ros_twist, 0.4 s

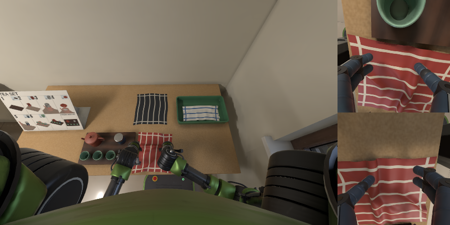R 264 13 810, -2 0 -100, -100 -3 2, 70, tips 0 -44 145, 12 43 147, -12 43 147. L 261 196 809, -2 0 -100, 100 6 -2, 76, tips 0 47 146, 12 -46 147, -12 -46 147. Base. Camera 95 2 1655, 49 1 -87, 2 -100 0

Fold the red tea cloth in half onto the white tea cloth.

right_twist: {linear: {x: 0.045, y: 0.005, z: -0.042}, angular: {x: 0.00, y: -0.02, z: 0.00}}
right_gripper: {position: 0.072}
right_thumb: {thumb_x: 0.000, thumb_y: -0.002, thumb_z: 0.000}
right_index: {index_x: 0.000, index_y: 0.000, index_z: 0.000}
right_middle: {middle_x: 0.000, middle_y: 0.000, middle_z: 0.000}
left_twist: {linear: {x: 0.057, y: -0.002, z: -0.041}, angular: {x: 0.00, y: -0.01, z: -0.05}}
left_gripper: {position: 0.091}
left_thumb: {thumb_x: 0.000, thumb_y: 0.010, thumb_z: 0.000}
left_index: {index_x: 0.000, index_y: -0.009, index_z: 0.000}
left_middle: {middle_x: 0.000, middle_y: -0.010, middle_z: 0.000}
cmd_vel: {linear: {x: 0.000, y: 0.000}, angular: {z: 0.000}}
